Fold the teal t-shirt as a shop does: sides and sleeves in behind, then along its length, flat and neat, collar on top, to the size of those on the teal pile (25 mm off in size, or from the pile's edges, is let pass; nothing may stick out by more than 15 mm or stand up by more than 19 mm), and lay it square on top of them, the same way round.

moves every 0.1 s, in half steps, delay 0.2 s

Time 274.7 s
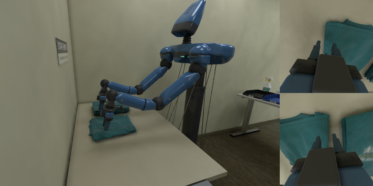C515 R420622540484598485466509594039e501582579 L447622465478598502466491594040e535582486

R471514492496500498500 L474514491504500500496
R475512493496500498500 L475514491504502502500
R483510495496500498500 L481510494504502502500
R491504496498500499500 L491504496
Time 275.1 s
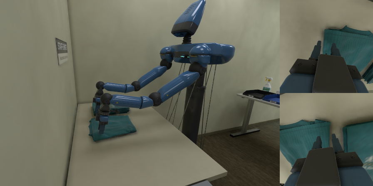C515 R413626538487598482466513593036e495573578 L440626463479598506466488593036e529573483

R498500499
hold
L500500500
hold
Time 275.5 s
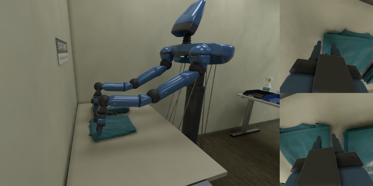C515 R410628537488597481466514593036e492568578 L438628462479597507467486593036e527568482

hold
R501508503499500502504 L502508501499498502505
R501518503498500504500 L504518502
R501526503 L504526502499500502500
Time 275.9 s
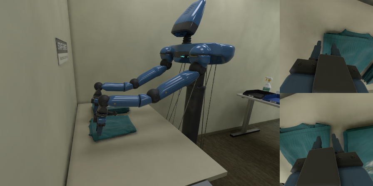C515 R410628537488597481466514593036e492568578 L438628462479597507467486593036e526568481

R502530501 L502530501499500502497
R500534500500500500497 L500534500
R501532498 L500530500
R500524500 L500524500500500500507
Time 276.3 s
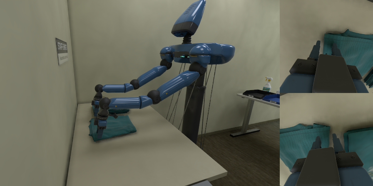C515 R410633538487597480466514593040e493570578 L438633462477597506467486593041e528570482

R500518500500500500507 L501518498
R500514500 L501514498
R500512500 L502512501
R501508503 L502508501
